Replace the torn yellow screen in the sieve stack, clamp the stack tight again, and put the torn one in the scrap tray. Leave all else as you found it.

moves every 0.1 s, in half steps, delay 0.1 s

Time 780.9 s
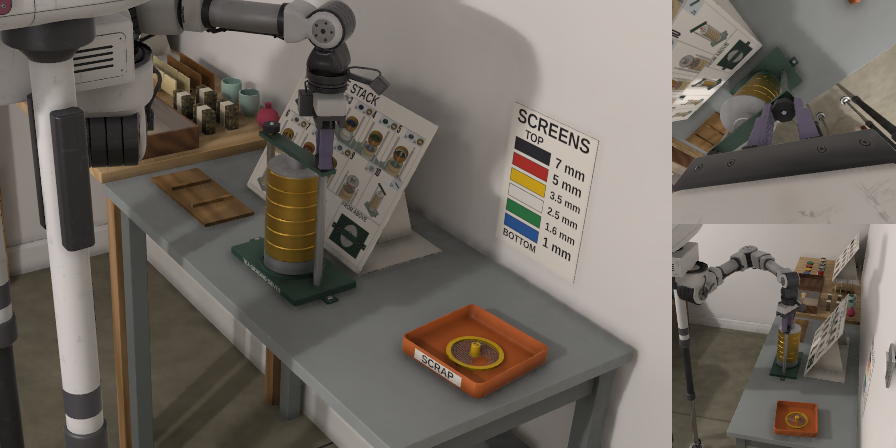C528 R501689646500600500503500400029e415635666

R500500500498610499500
R500500500498610499500
R500500500500612500500e505528503
R500500500500612500500
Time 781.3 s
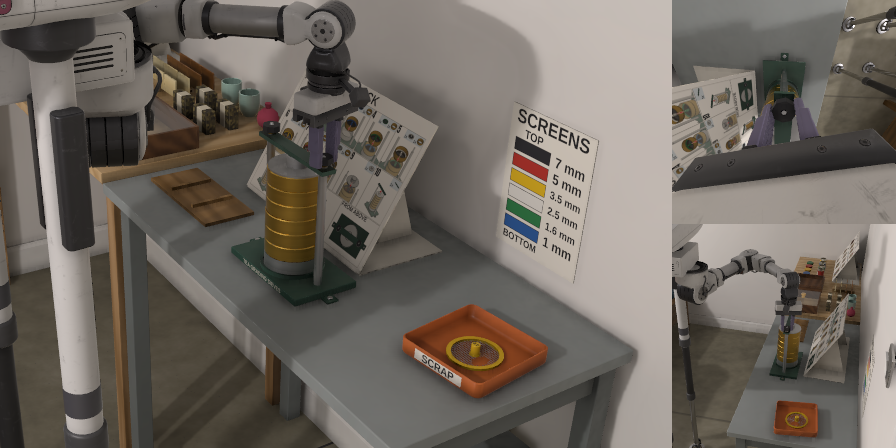C528 R501689646500600500428500431029e415640667

R500500500500612500500
R500500500500612500500e500500500
R500500500500612500500e497480498
R500500500500610500500
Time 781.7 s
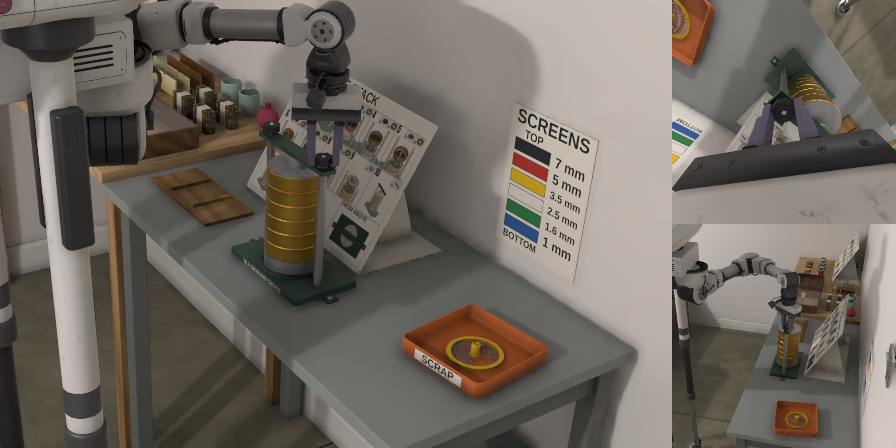C528 R501689646500600500400500508029e416643667

R500500500499610502500
R500498500499612502500
R500498500500612500500
R500498500500612500500
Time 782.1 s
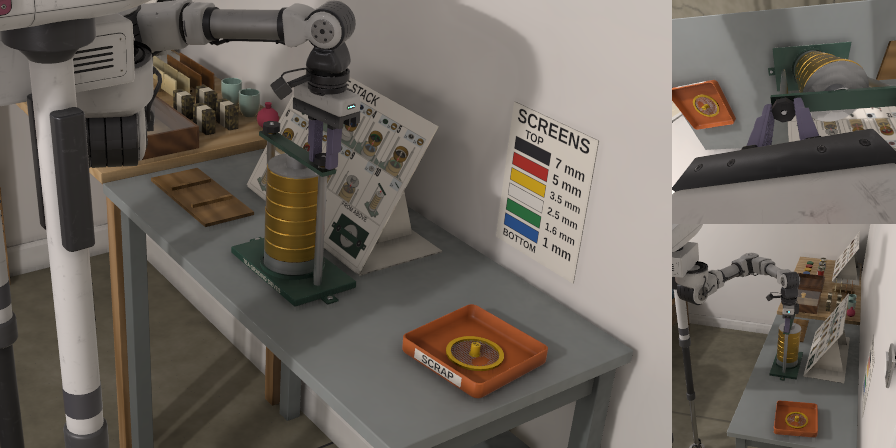C528 R501689646500600500440500580029e416644667

R500498500500604500515
R500498500500564500510
R500498500500522500500
R500500500499504502500
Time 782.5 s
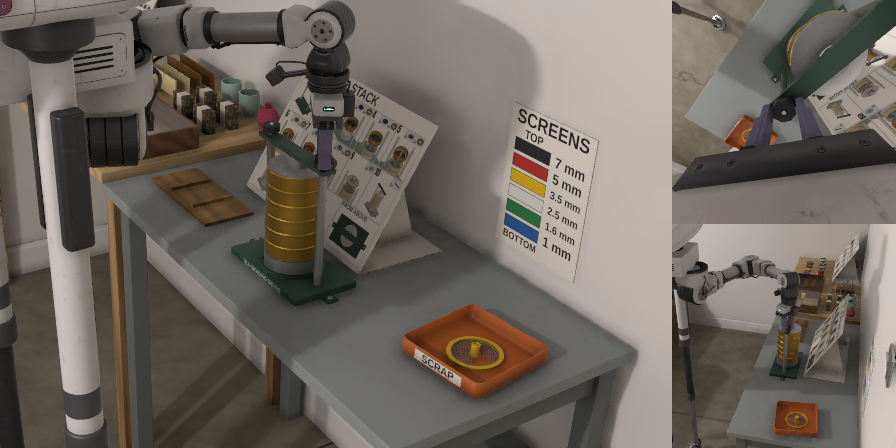C528 R501689646500600500495500600040e416646667

hold
hold
hold
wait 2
R500500500501454498500
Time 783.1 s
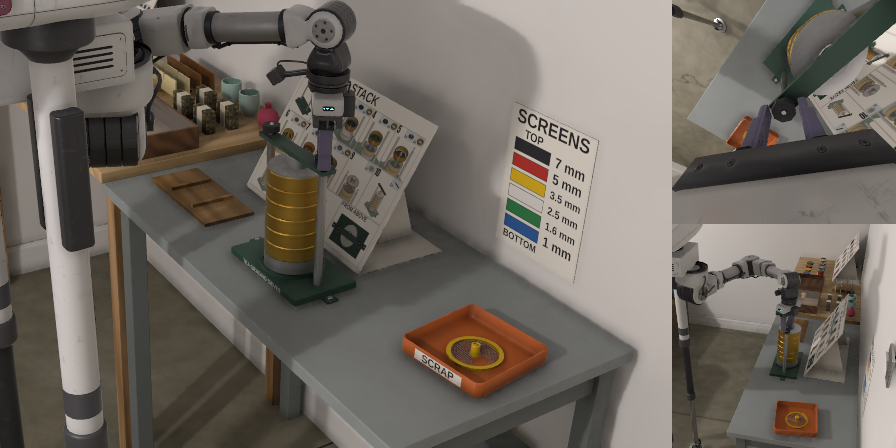C528 R501689646499600500496500600039e417646667

R500500500501406498500e489452495
R498500499500390500500
R498498499500388500500
R500500500500388500500
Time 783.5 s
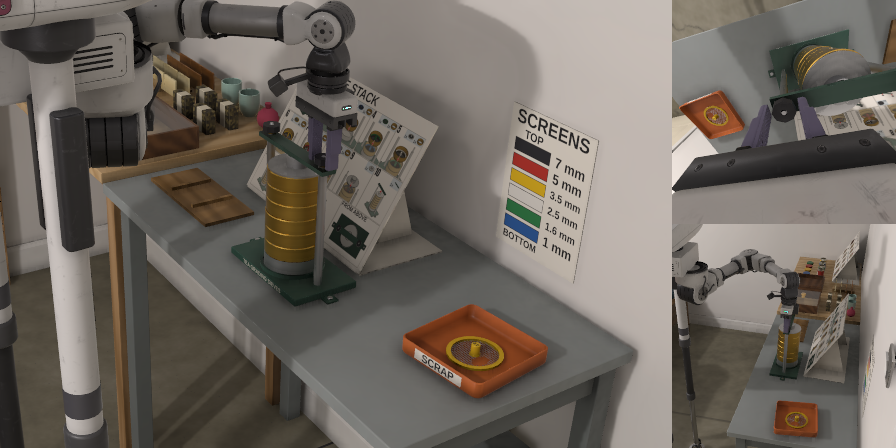C528 R501689646500600500436500576039e415639667

R500500500498388499500
R500500500498388499500
R500500500500388500500
R500500500500388500500
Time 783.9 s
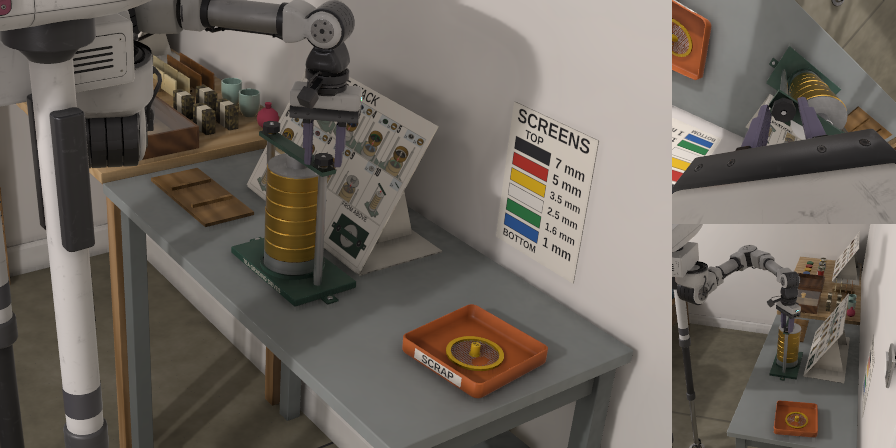C528 R501689646500600500400500502039e414634666

R500500500500388500500
R499500502500388500500e499486497
R500500500500390500500
R500500500500390500500
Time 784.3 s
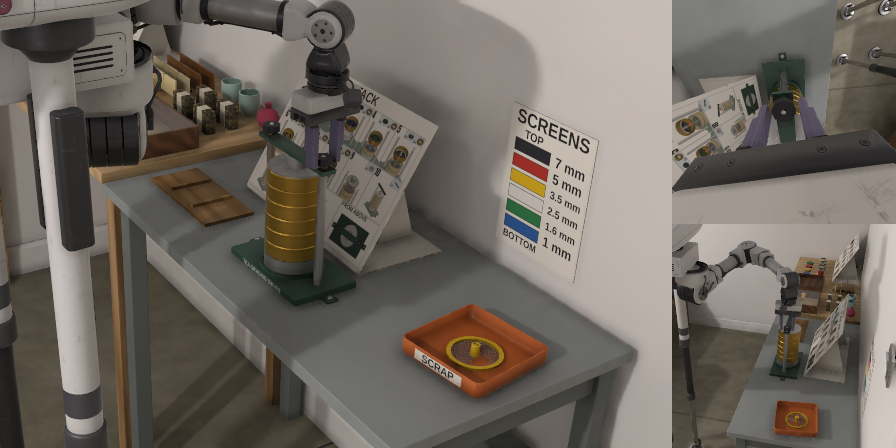C528 R501689646500600500432500426039e414629665

R500500500500388500500
R500500500500388500500
R500500500500388500500
R500500500500388500500
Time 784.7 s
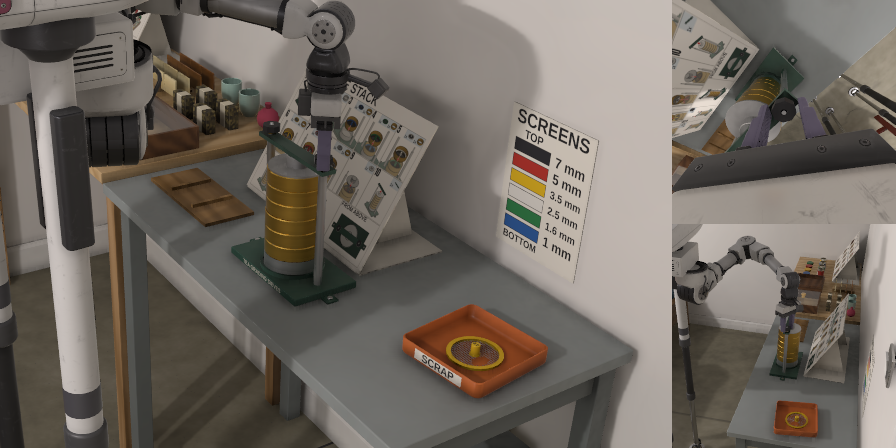C528 R501689646500600500510500400039e414624664

R500498500500388500500e499484494
R500498500500388500500e497504501
R500500500500388500500e500514504
R500500500500388500500
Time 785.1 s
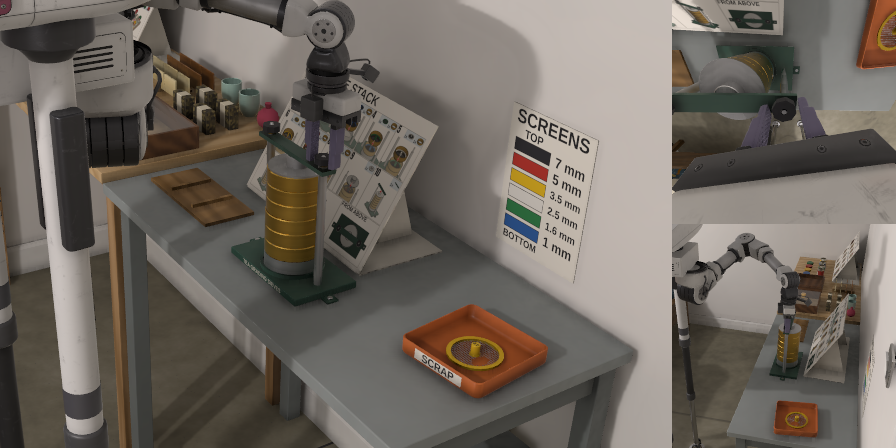C528 R501689646500600500581500442039e414620662

R500500500500390500500e499504502
R500500500500390500500e499506502
R500500500500388500500
R500500500502388501500e502502501
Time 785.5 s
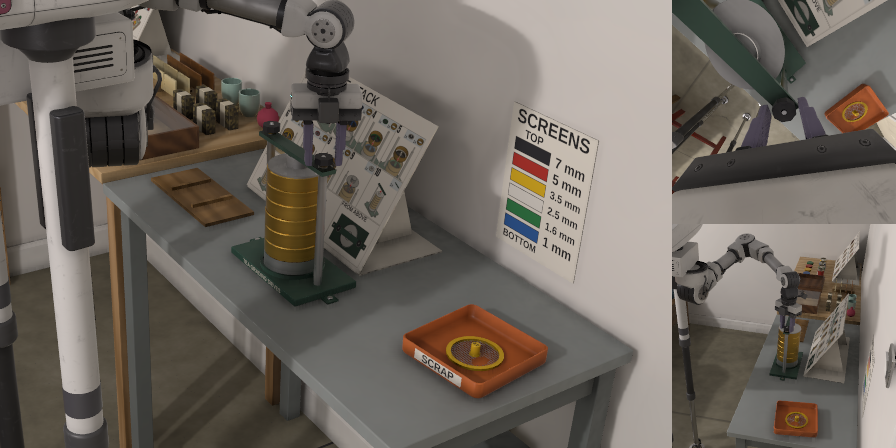C528 R501689646500600500598500522039e414621663

R500500500500396500480
R500502500500436500500e500500500
R500500500500478500500
R501500498500498500500
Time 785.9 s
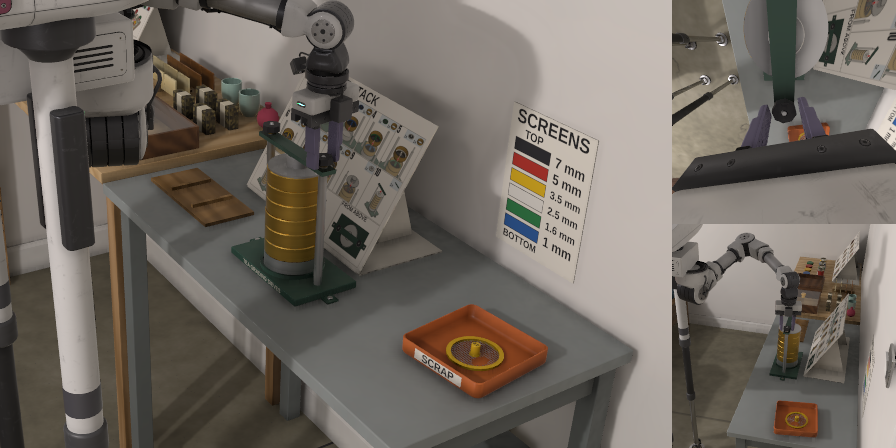C528 R501689646500600500568500573036e414620662

R500500500500510500500
R500500500500550500500
R500500500500590500500
R500500500500608500500
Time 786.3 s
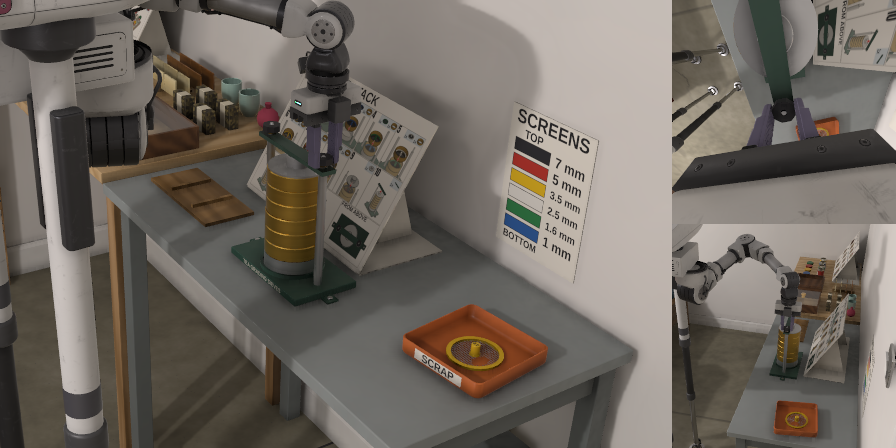C528 R501689646500600500584500554029e414621663

R498500499500610500500
R498500499500612500500e502534508
R498500499500612500500
R498500499500612500500
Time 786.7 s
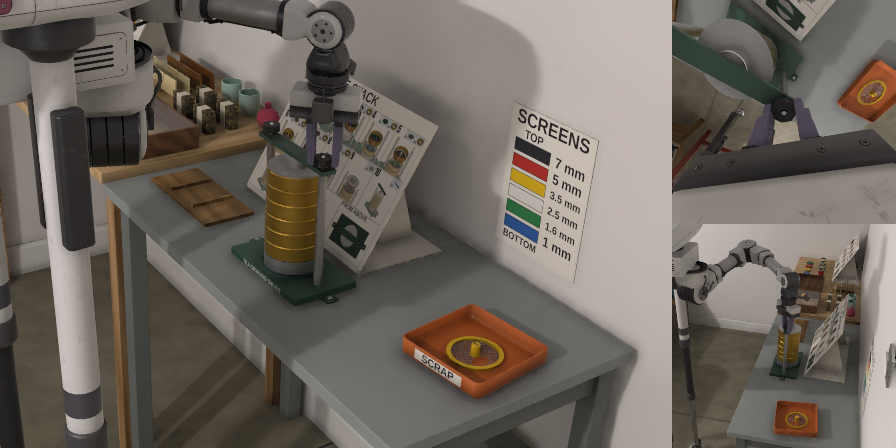C528 R501689646500600500596500473029e414628665

R498500499500612500500
R498500499500612500500
R498500499500612500500e501530506
R498500499500610500500
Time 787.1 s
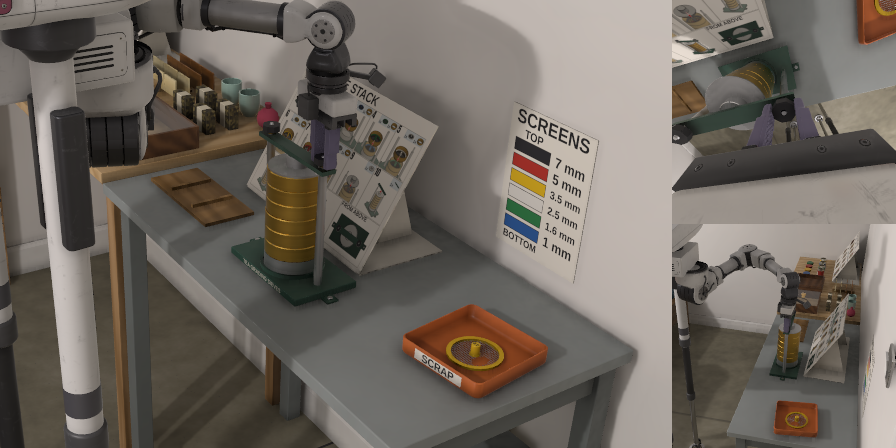C528 R501689646500600500544500410029e414634666

R498500499500610500500
R498498499500612500500
R498498499500612500500
R498498499500612500500
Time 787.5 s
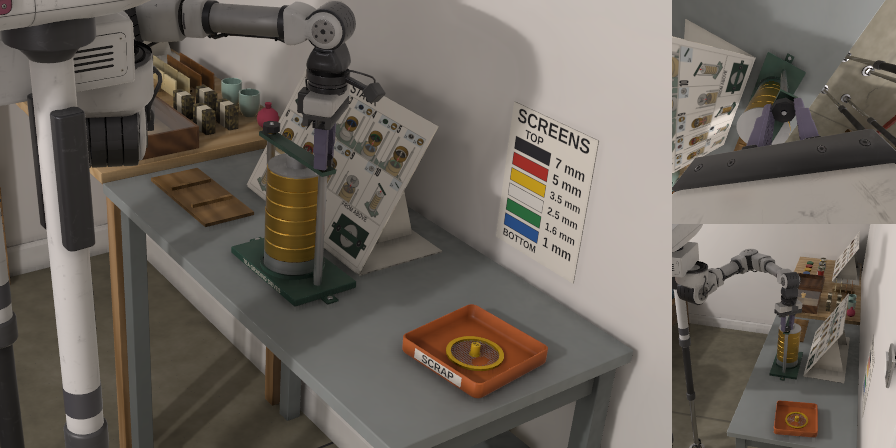C528 R501689646500600500462500407029e415639667

R498498499500612500500
R497498501500612500500e503526502
R498498499500612500500
R498498499500610500500e498488499
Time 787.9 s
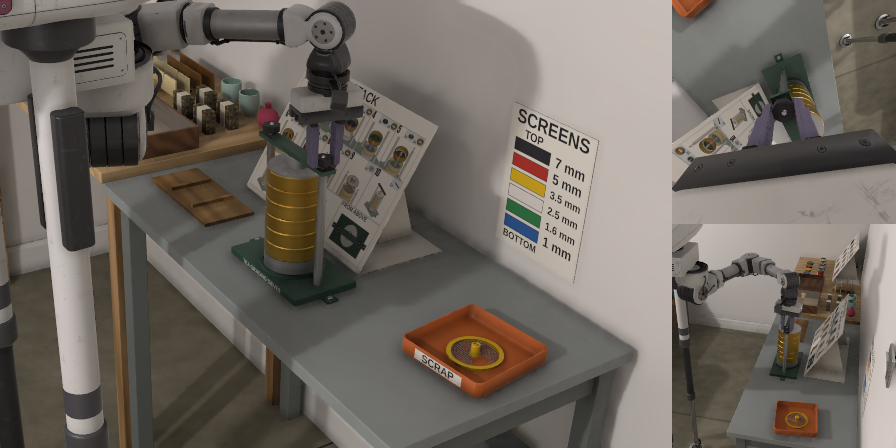C528 R501689646500600500406500467029e416643667

R500498500498610499500e494480498
R500498500498612499500
R500498500498612499500
R500498500498612499500
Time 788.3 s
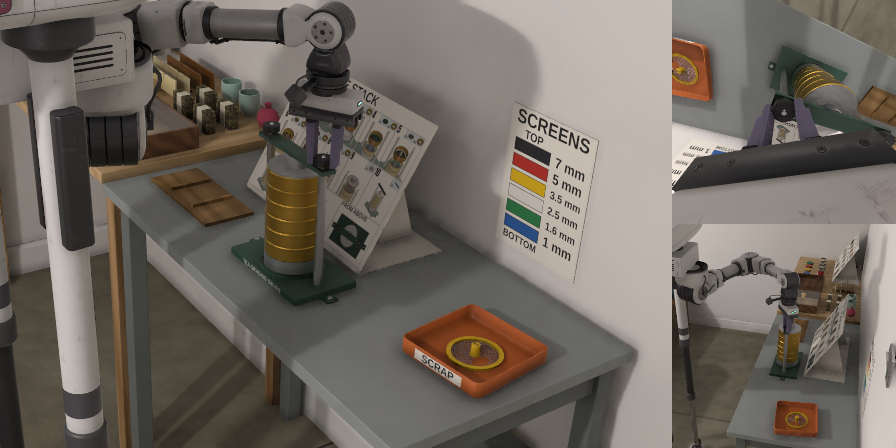C528 R501689646500600500412500548029e416643667

R500498500498612499500e497484498
R500498500498612499500
R500498500498604499515
R500498500500564500510
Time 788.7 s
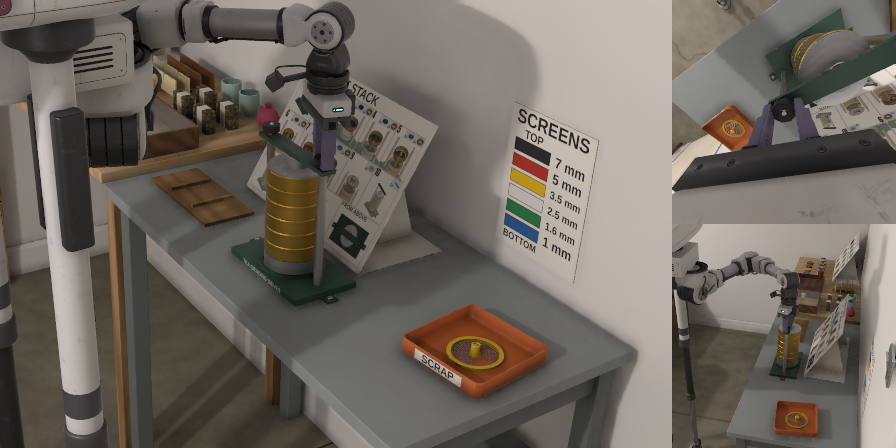C528 R501689646500600501477499597029e415642667

R500498500500522500500
hold
hold
hold
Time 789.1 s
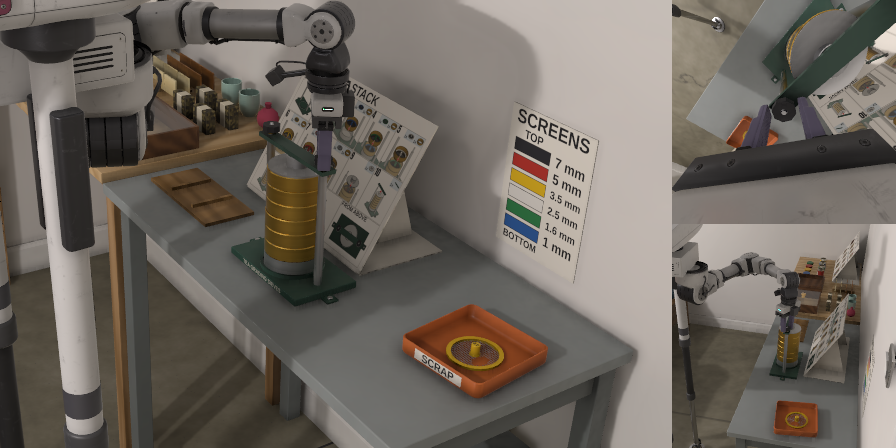C528 R501689646500600501496499600039e416643667

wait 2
R500500500499452502500
R500500500499406502500
R500500500500388500500
R499500502500386500500
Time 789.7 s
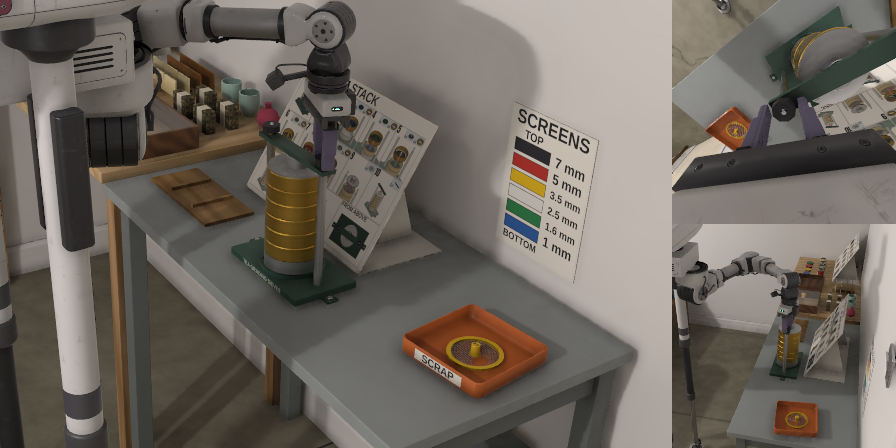C528 R501689646499600500462500592039e416641667

R500500500500388500500
R500502500500388500500
R500502500500386500500
R498500499500386500500
